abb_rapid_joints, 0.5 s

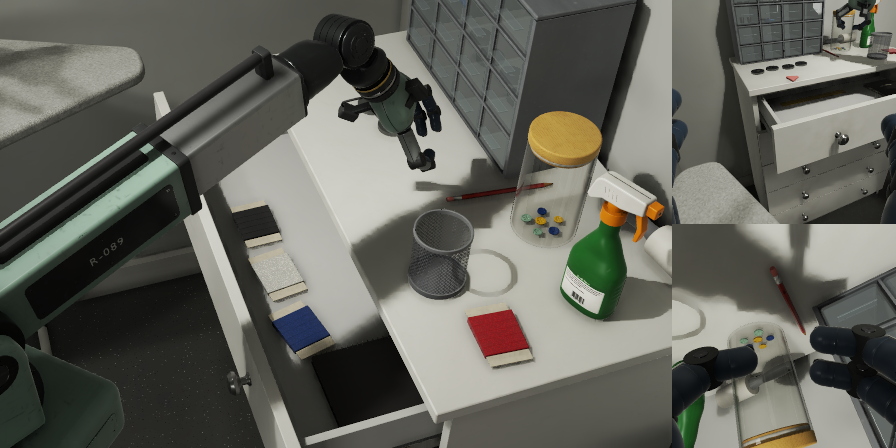R joints 20 98 160 -17 -68 -37, 683 -469 1075, 38 -43 -82, 90 38 22, 30, tips 0 -25 130, 12 23 130, -12 23 130. L joints 35 84 176 85 -101 -12, 631 288 1110, 40 -91 -7, -92 -39 -10, 126, tips 0 75 145, 12 -74 147, -12 -74 147. Torso joints 680. Camera -382 -784 2002, 65 28 -70, 42 -90 3
T_ROB_R: MoveAbsJ [19.8,98.5,160.3,-17.1,-67.8,-36.8], vmax, fine, tool0;
T_ROB_R: g_MoveTo 30.4;
T_ROB_R: Set_thumb [0.0,-24.5,129.5];
T_ROB_R: Set_index [11.5,23.0,130.5];
T_ROB_R: Set_middle [-11.5,23.0,130.5];
T_ROB_L: MoveAbsJ [35.2,84.0,175.5,84.7,-101.2,-12.4], vmax, fine, tool0;
T_ROB_L: g_MoveTo 126.1;
T_ROB_L: Set_thumb [0.0,75.2,145.4];
T_ROB_L: Set_index [11.5,-74.1,146.5];
T_ROB_L: Set_middle [-11.5,-74.1,146.5];
Set_torso [680.0];

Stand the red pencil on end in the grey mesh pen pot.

T_ROB_R: MoveAbsJ [21.8,93.6,191.7,-16.7,-62.6,-37.3], vmax, fine, tool0;
T_ROB_R: g_MoveTo 24.5;
T_ROB_R: Set_thumb [0.0,-21.0,129.5];
T_ROB_R: Set_index [11.5,20.2,130.4];
T_ROB_R: Set_middle [-11.5,20.2,130.4];
